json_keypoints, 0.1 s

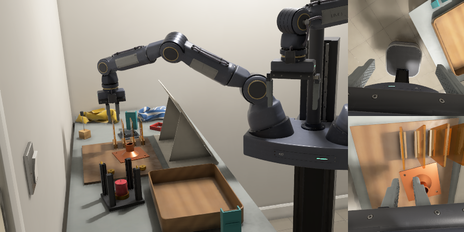R 149 -786 155, -1 0 -100, -62 79 1, 24. L 446 2 354, 0 0 -100, 0 -100 0, 110. Base. Camera 1642 215 700, -86 -41 -30, -42 91 -6
{"right": {"points": [149.8, -786.5, 275.0, 162.2, -803.4, 154.9, 134.9, -768.9, 155.2]}, "left": {"points": [445.9, 1.5, 474.4, 445.7, -63.3, 354.3, 445.7, 66.7, 354.4]}, "base": [0.0, 0.0, 0.000]}

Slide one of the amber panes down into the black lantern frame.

{"right": {"points": [114.7, -814.6, 275.0, 127.3, -832.1, 154.9, 100.6, -797.2, 155.1]}, "left": {"points": [445.6, 1.3, 474.4, 445.6, -63.4, 354.2, 445.6, 66.6, 354.5]}, "base": [0.1, 0.1, 0.000]}
